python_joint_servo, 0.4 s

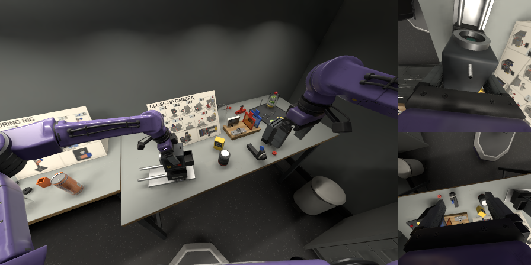R joints 165 60 32 112 -21 -113 52, 422 -320 1200, 0 0 -100, -34 94 0, 94. L joints 114 39 62 105 -49 -71 -5, 496 93 1035, 4 -26 -97, 99 15 0, 80. Torso joints 818. Base. Camera 133 -3 1536, 70 -3 -71, -4 -100 0
right.servo_j([2.886, 1.055, 0.567, 1.955, -0.358, -1.975, 0.906])
right.gripper.move(0.094)
left.servo_j([1.998, 0.686, 1.083, 1.837, -0.850, -1.237, -0.086])
left.gripper.move(0.080)
torso.move(0.818)
base.move(0.000, 0.000, 0.000)

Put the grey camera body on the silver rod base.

right.servo_j([2.891, 1.058, 0.565, 1.959, -0.358, -1.977, 0.908])
left.servo_j([1.998, 0.682, 1.083, 1.836, -0.840, -1.242, -0.084])
left.gripper.move(0.070)
